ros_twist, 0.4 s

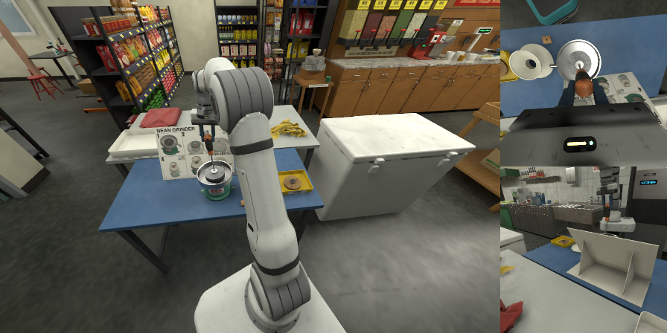R 625 -29 1141, -3 11 -99, 38 92 9, 32. Camera -5 110 1558, 64 -35 -68, -48 -88 0

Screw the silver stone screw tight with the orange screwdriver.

twist: {linear: {x: -0.004, y: -0.003, z: -0.003}, angular: {x: 0.00, y: 0.00, z: -1.33}}
gripper: {position: 0.023}
